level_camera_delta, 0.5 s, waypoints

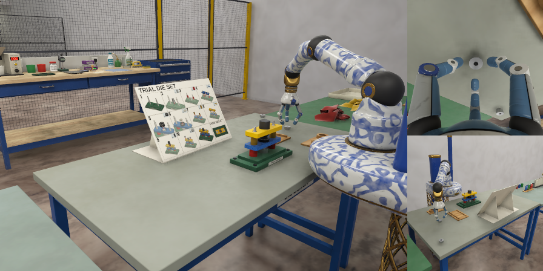R 435 396 1525, 1 100 -1, -82 1 57, 52, tips 0 -34 146, 29 17 147, -30 17 146. Base. Camera 442, 0 30 95, 100 -1 0

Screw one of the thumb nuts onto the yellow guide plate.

R498528500501505500501t500500500i500500500m500500500
